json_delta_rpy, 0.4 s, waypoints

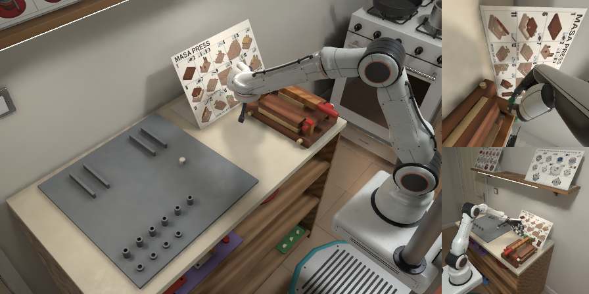R 708 -17 134, -1 -83 -56, 99 6 -10, 6, tips 22 47 176, 23 84 178, 9 64 89, -14 61 80, -31 59 72. Base. Camera -102 957 1070, 51 -49 -71, -69 -72 1

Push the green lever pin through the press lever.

{"arm": {"position": {"x": 0.3, "y": -6.1, "z": -1.0}, "grip": 0.00, "thumb": {"thumb_x": 2.4, "thumb_y": 21.9, "thumb_z": -7.2}, "index": {"index_x": 2.7, "index_y": -21.1, "index_z": -8.0}, "middle": {"middle_x": 0.0, "middle_y": 0.0, "middle_z": -0.1}, "ring": {"ring_x": -0.6, "ring_y": -0.2, "ring_z": 0.4}, "little": {"little_x": 0.6, "little_y": 0.0, "little_z": 0.0}}, "base": {"forward": -0.1, "left": 0.0, "turn_left": 0.0}}
